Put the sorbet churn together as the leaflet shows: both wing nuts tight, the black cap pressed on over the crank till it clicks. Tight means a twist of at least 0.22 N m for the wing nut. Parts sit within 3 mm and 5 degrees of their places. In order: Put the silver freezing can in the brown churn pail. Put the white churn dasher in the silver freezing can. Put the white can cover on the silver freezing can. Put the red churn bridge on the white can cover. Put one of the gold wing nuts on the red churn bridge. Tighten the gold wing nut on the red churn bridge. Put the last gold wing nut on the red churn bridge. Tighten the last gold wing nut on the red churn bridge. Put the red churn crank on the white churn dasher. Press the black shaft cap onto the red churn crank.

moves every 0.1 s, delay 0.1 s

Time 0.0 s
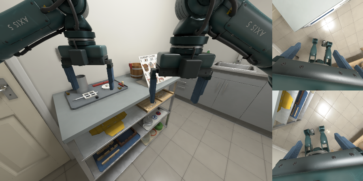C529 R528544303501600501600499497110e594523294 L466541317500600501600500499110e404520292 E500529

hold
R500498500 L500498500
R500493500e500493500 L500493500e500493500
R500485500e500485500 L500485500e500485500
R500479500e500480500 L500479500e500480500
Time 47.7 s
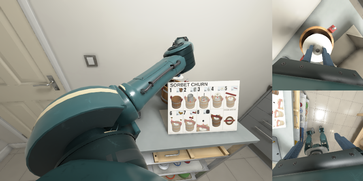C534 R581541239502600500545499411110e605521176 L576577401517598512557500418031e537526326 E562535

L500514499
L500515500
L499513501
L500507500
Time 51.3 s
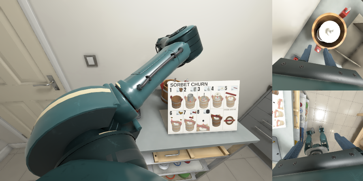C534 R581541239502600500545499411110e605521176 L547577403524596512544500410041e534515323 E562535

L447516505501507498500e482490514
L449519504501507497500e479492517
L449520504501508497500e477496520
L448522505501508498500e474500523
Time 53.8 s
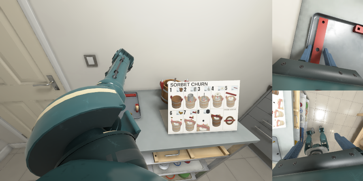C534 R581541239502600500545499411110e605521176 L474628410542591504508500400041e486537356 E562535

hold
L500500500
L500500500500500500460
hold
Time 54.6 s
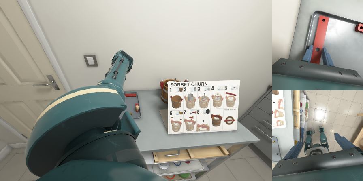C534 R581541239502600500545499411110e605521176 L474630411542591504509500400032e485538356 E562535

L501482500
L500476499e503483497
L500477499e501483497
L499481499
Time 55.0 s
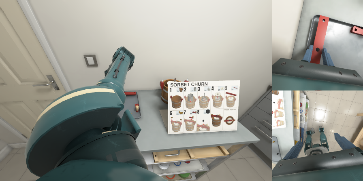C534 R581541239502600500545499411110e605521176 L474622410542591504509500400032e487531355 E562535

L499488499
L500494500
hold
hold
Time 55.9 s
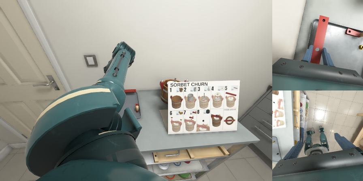C534 R581541239502600500545499411110e605521176 L475615410542591504509500400032e489528354 E562535

L521466499
L534461499
L544462499
L550466499e529479482
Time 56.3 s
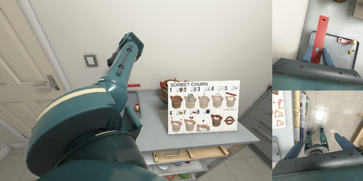C534 R581541239502600500545499411110e605521176 L488600410541591504509500400032e500518349 E562535

L553469499e528482482
L555472499e528487482
L557475499e527491482
L557478499e525495483
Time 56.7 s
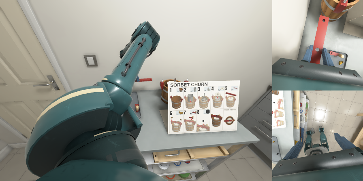C534 R581541239502600500545499411110e605521176 L512587409541591504509500400032e512512340 E562535

L557479499e523498485
L558479499e521501487
L561481499e519503488
L561483498500501500500e517506491
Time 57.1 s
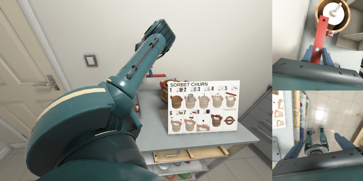C534 R581541239502600500545499411110e605521176 L535579409541591504509500400032e520512335 E562535

L561485499e513510495
L561487499
L558491499
L551497500
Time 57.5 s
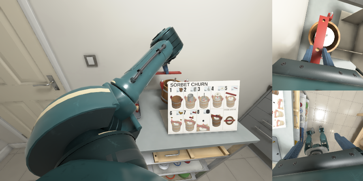C534 R581541239502600500545499411110e605521176 L565573408541591503508500400032e527519333 E562535

L536505500
L522509500
L510506501
hold
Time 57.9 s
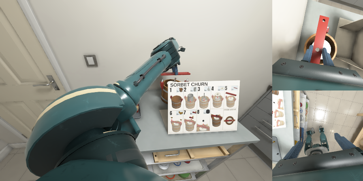C534 R581541239502600500545499411110e605521176 L577576407541591503508500400032e528527336 E562535

hold
hold
L498500490
L496502481
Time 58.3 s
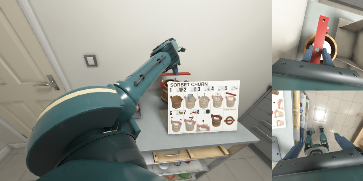C535 R581541238502600500545499411110e605521176 L576577406541591503508500400032e530525334 E562535

L496502482
L497504489e506490488
L499506496500500500500
L500507499
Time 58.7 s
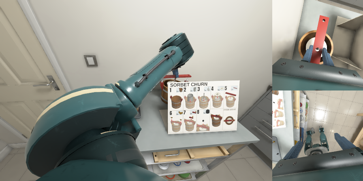C534 R581541239502600500545499411110e605521176 L575579401541591503508500400032e534520327 E562535

L501508499
L500509499
L500510500
L500509500
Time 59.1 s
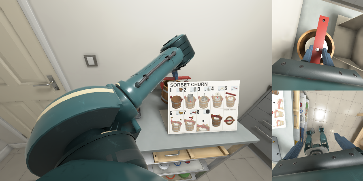C534 R581541239502600500545499411110e605521176 L575582401542591504508500400032e534521327 E562535

L500505500
hold
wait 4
L500499499
L500502499
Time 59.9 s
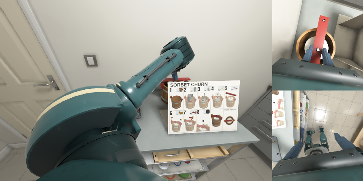C534 R581541239502600500545499411110e605521176 L575584401541591503508500400032e535523327 E562535

L500505500
L500508500
L500508500
hold
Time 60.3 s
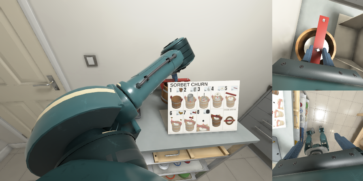C534 R581541239502600500545499411110e605521176 L576587401542591503508500400032e535524327 E562535

L500501500
hold
hold
L500500500
L500501500500500500518
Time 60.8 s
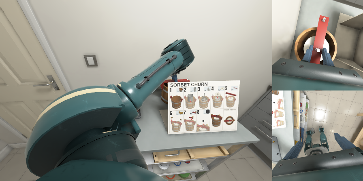C534 R581541239502600500545499411110e605521176 L576588401542591503508500400032e535524328 E562535

hold
hold
hold
L500498500
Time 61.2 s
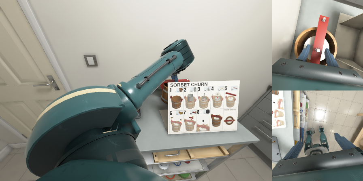C534 R581541239502600500545499411110e605521176 L576588401541591503508500400050e535524328 E562535

L499489499
L497479499500500500504
L486478500e494483498
L473482500e491478497
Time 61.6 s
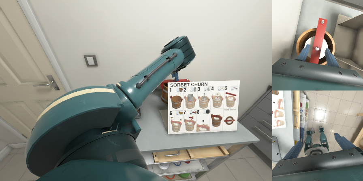C534 R581541239502600500545499411110e605521176 L573581401541591504508500400054e534520327 E562535

L457489499
L446494498
L442500498
L441504499e484484505
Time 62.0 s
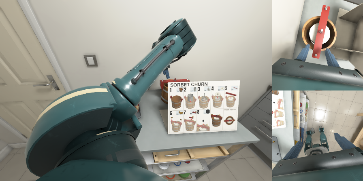C534 R581541239502600500545499411110e605521176 L551578400542591504508500400054e530511326 E562535

L440506500e481486508
L439507500500499501500e481491510
L439509500499497503500e483495511
L440510501499496505500e484498512
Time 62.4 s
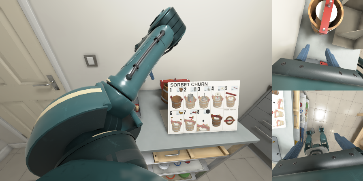C534 R581541239502600500545499411110e605521176 L525581400540591504510500401054e521506330 E562535

L442511500499495505500e484499512
L442513498499494505500e484501512
L440513499499494506500e483504514
L439513501499495506500e480506516
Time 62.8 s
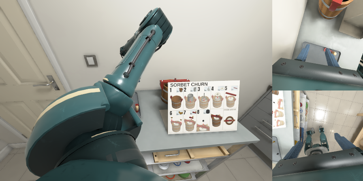C534 R581541239502600500545499411110e605521176 L499586400533594506518500402054e514506336 E562535

L440514501499495506500e478508517
L440515500499494506500e478510517
L441515500499493506500e476512518
L440516500499494506500e474514518
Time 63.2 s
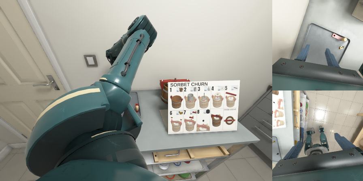C534 R581541239502600500545499411110e605521176 L475592400525597507526500403054e506509341 E562535

L440517500498494506500e471516518
L441516500498494506500
L441516500499494506500
L440516500499494505500
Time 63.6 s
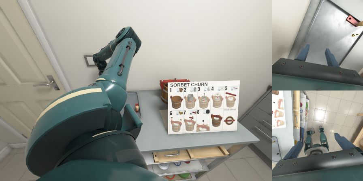C534 R581541239502600500545499411110e605521176 L446600400515599506535500406054e490519351 E562535

L440516500498494505500
L441517500498494505500
L442518500498494505500e458524504
L444519499498494505500e456525501
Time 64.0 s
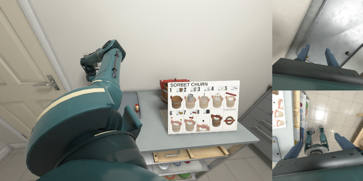C534 R581541239502600500545499411110e605521176 L419607400508600503544500410054e472530355 E562535

L448520500498495505500
L453519501499496504500
L464516501500497503500
L476512501500497502500
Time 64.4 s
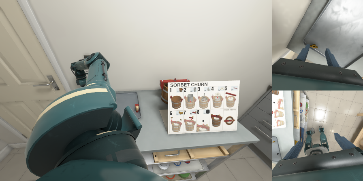C534 R581541239502600500545499411110e605521176 L399616400502600501549500413054e454542353 E562535

L489506501
hold
L500500501
hold
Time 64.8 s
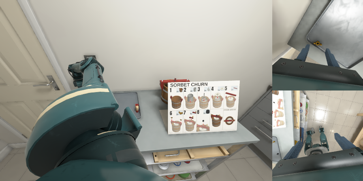C534 R581541239502600500545499411110e605521176 L396617400501600501550500414054e450544352 E562535

hold
L501508500
L501515500500501500500
L500519500
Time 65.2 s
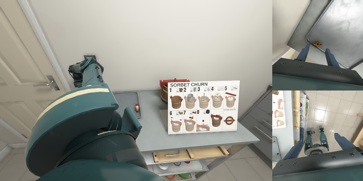C534 R581541239502600500545499411110e605521176 L396620400501600501550500413054e449545351 E562535

L499521500500501500500
L499519499
L500513500
L500506500
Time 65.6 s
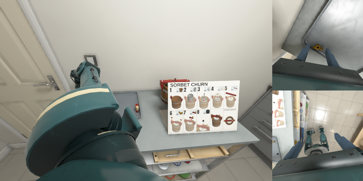C534 R581541239502600500545499411110e605521176 L396628400501600501549500413054e445548350 E562535

hold
hold
L500500500500500500460
L500500500500500500460
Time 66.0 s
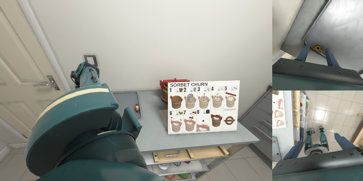C534 R581541239502600500545499411110e605521176 L396629400501600501549500413048e445548349 E562535

L500500500500500500460
L500500500500500500461
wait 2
L500499500
L500493500
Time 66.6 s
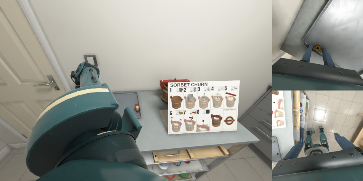C534 R581541239502600500545499411110e605521176 L396629400501600501549501413035e445548349 E562535

L501486499
L501479499
L501477500
L501480501
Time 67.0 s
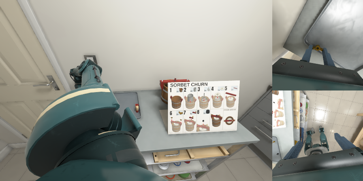C534 R581541239502600500545499411110e605521176 L396622400501600501549501413035e449545352 E562535

L501485501
L500492500
hold
hold
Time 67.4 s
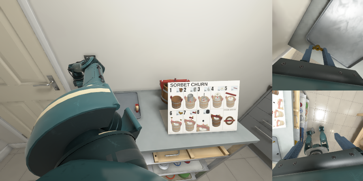C534 R581541239502600500545499411110e605521176 L396616400501600501549500413035e451544352 E562535

hold
B502499500
B511495500
B524489500
B537483499
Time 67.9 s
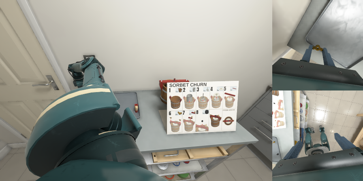C534 R581541239502600500545499411110e606521176 L397617400502600501549500413035e452544352 E562535

B547479499
L502499500 B552477499
B554476500
B554476499
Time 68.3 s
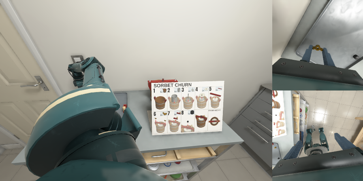C534 R581541239502600500545499411110e605521176 L396616400501600501549500413035e451544352 E562535

B550478499
B543481499
B533485500
B521490500
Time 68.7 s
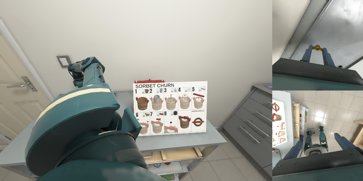C534 R581542239501600500545499411110e604521176 L396616400501600501549501413035e450544352 E562535

B509496500
hold
hold
hold
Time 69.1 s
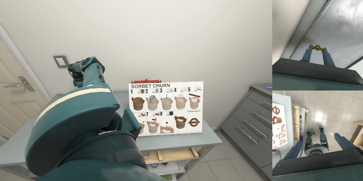C534 R581541239502600500545499411110e605521176 L396617400501600501549500413035e451544352 E562535

hold
hold
hold
hold
L504491500500497500500
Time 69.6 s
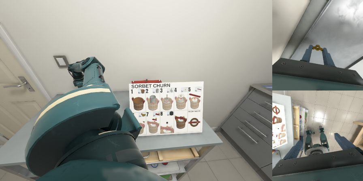C534 R581541239502600500545499411110e605521176 L396616400501600501549500413035e451544352 E562535

L511481500500492500500
L524475499500487500500
L537474499500482500500
L547474499499478500500
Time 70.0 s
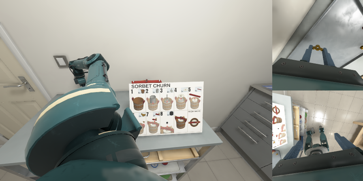C534 R581541239502600500545499411110e605521176 L404608400501600502562501421035e465536355 E562535

L552475499499476500500
L554476499499474500500e552479497
L555477500499473500500e549483494
L555478500499472499500
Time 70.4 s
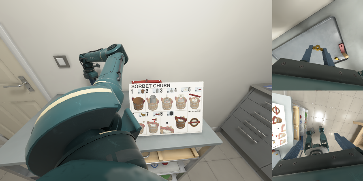C534 R581541239502600500545499411110e605521176 L427597400500600502586501449035e488528354 E562535

L554480500499472499500
L554482500499472500500
L556482499500471500500
L556483500500471500500e539495482
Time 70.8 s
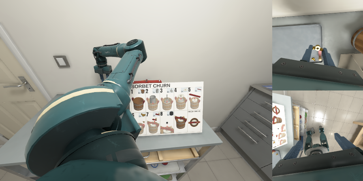C534 R581542239502600500545499411110e605521176 L451589400499600501600501490035e509526348 E562535

L555483501499471499500
L556483500499471499500
L556484499500471500500
L557485499500471500500
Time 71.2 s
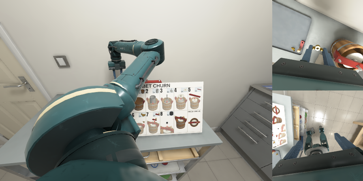C534 R581542239502600500545499411110e605521176 L476581400499600501594501534035e524526339 E562535

L556486499500471499500e524500480
L555487500500471499500e521500480
L555489500500472500500e518502483
L557491500500472500500e516504485
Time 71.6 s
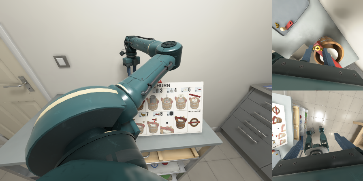C534 R581542239502600500545499411110e605521176 L498575400499600500574501567035e531526333 E562535

L557493501500473499500e513504487
L556495500500474499500e511504489
L555497500500474500500e508504492
L551502500500477500500
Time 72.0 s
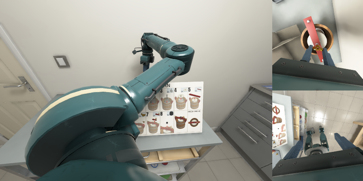C534 R581542239502600500545499411110e605521176 L523572399499600500541501591035e537528327 E562535

L544507500500481499500
L529512500500486499500
L515515500501490500500
L505510500501495500500
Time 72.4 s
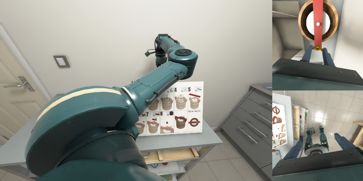C534 R581541239502600500545499411110e605521176 L542576399499600499512501599035e540532325 E562535

hold
L500500501
hold
hold
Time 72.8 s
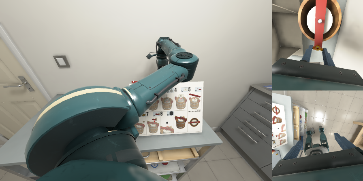C534 R581541239502600500545499411110e605521176 L543577399499600500509500600035e540533325 E562535

L504501502
L509502503
L508504503
L505505502
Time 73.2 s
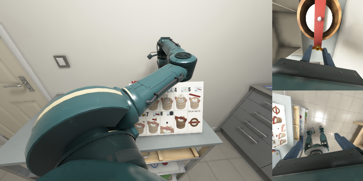C534 R581541239502600500545499411110e605521176 L545578400499600500509501600035e540534326 E562535

L502505501500500499500
L501505500
L500508500
L500509500500504500500
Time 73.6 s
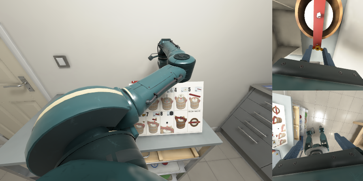C534 R581541239502600500545499411110e605521176 L546581401499600500509500600035e540535326 E562535

L500507500500521500500e501501498
L500503501500540500500e500498498
L500501501500550500500
L499501501501552500500
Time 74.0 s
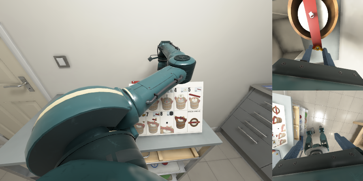C534 R581542239502600500545499411110e605521176 L546583400499600500548501588035e540535326 E562535

L499501501501553500500e500496500
L500501502500550500500
L500501502500531500500
hold
